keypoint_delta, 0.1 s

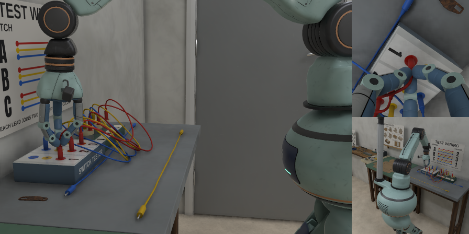R -251 218 759, -6 100 1, -100 -6 5, 0, tips 0 -6 147, 10 6 147, -5 3 147. Base. Camera 308, 0 22 98, 100 0 0

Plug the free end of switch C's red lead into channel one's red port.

R501507500511501499489499501t500488500i505503500m491505500 B500500500
